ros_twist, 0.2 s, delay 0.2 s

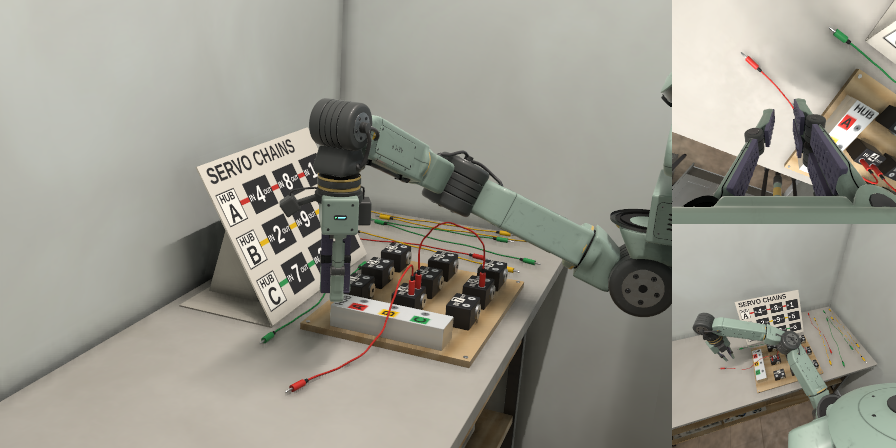R 636 391 140, 0 -1 -100, 47 -88 1, 22. Base. Camera 175 1448 604, 38 -87 -30, -91 -41 3

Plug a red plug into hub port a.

twist: {linear: {x: 0.019, y: 0.061, z: -0.037}, angular: {x: -0.01, y: -0.02, z: 0.54}}
gripper: {position: 0.022}
cmd_vel: {linear: {x: 0.000, y: 0.000}, angular: {z: 0.00}}
